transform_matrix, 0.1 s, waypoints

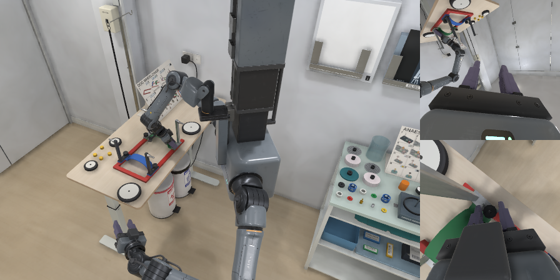R 299 -546 934, -49 -10 -87, -22 98 1, 37. L 515 200 1220, 37 -92 -16, 85 26 45, 44. Base. Camera 284 913 2228, -11 -74 -66, -99 15 -1
right matrix: -0.844 -0.220 -0.490 0.299 -0.194 0.975 -0.105 -0.546 0.501 0.007 -0.866 0.934; gripper: 0.037
left matrix: 0.372 0.852 0.368 0.515 0.305 0.263 -0.915 0.200 -0.877 0.453 -0.162 1.220; gripper: 0.044
base: 0.000 0.000 0.000

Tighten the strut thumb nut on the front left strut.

right matrix: -0.759 -0.484 -0.435 0.299 -0.422 0.875 -0.237 -0.547 0.496 0.003 -0.869 0.934; gripper: 0.000
left matrix: 0.368 0.855 0.366 0.515 0.306 0.260 -0.916 0.200 -0.878 0.449 -0.166 1.220
base: -0.001 0.000 -0.001
